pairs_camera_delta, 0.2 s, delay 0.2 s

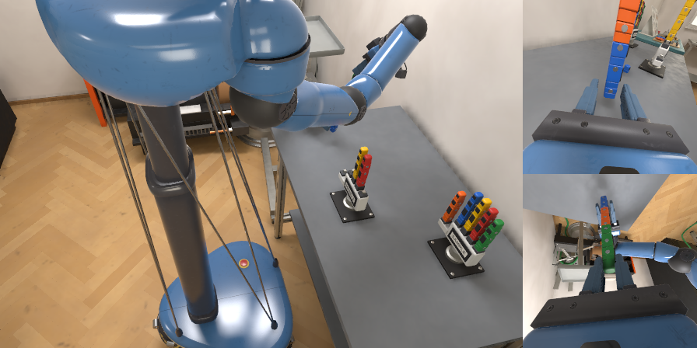R 324 -341 1213, -40 25 88, -74 47 -48, 22. L 271 -195 1444, 65 67 -35, -74 48 -47, 42. Base. Camera 1770, 1 -70 -72

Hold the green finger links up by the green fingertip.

R: position x=+0 y=-1 z=+0 rotation rx=+0.2 ry=+0.0 rz=+0.0 grip=-22 | L: position x=-17 y=-16 z=+8 | base forward=+0 left=+0 turn_left=+0.0
